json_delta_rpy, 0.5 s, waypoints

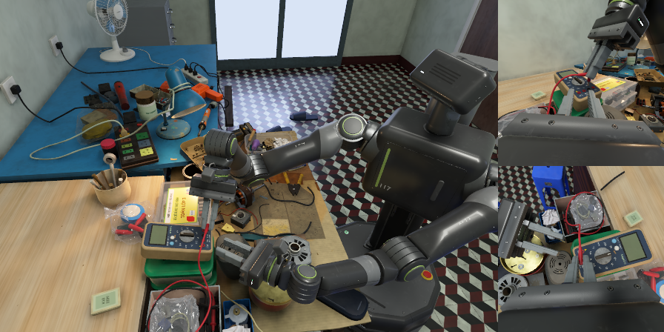R 650 -361 864, 49 18 -85, 52 -85 12, 8. L 662 -296 836, 17 -98 -2, -97 -17 -15, 26. Camera 1006 46 1496, -61 -47 -64, -62 78 1

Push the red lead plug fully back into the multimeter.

{"right": {"position": {"x": -9.3, "y": -16.9, "z": -4.7}, "rotation": {"roll": -4.6, "pitch": -0.1, "yaw": -0.9}, "grip": 0.00}, "left": {"rotation": {"roll": -0.1, "pitch": -0.1, "yaw": 0.0}}}
